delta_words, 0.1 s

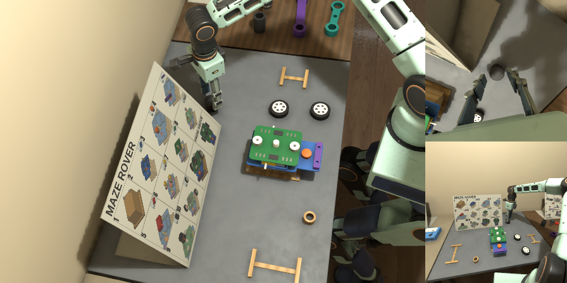R -94 1083 819, 0 100 0, -50 0 86, 56. Base. Camera 1140, -7 85 52, 100 8 0

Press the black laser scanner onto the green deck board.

R left 1 down 17 tipaway 0 B500500500
